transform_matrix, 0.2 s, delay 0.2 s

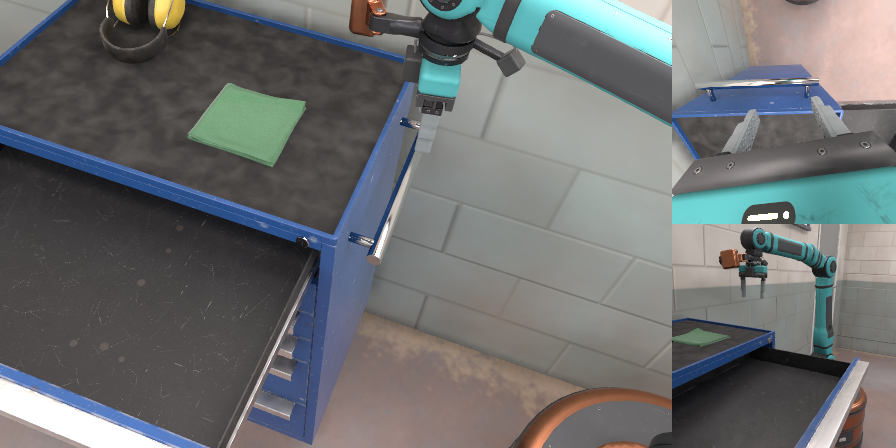R 641 -159 1093, 0 0 -100, -19 98 0, 73. Camera 578 506 1667, 16 -61 -78, -94 -34 7
matrix: -0.982 -0.191 -0.004 0.641 -0.191 0.982 -0.002 -0.159 0.004 -0.001 -1.000 1.093; gripper: 0.073

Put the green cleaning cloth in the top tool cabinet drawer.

matrix: -0.888 -0.460 0.001 0.704 -0.460 0.888 0.004 -0.166 -0.003 0.003 -1.000 1.083
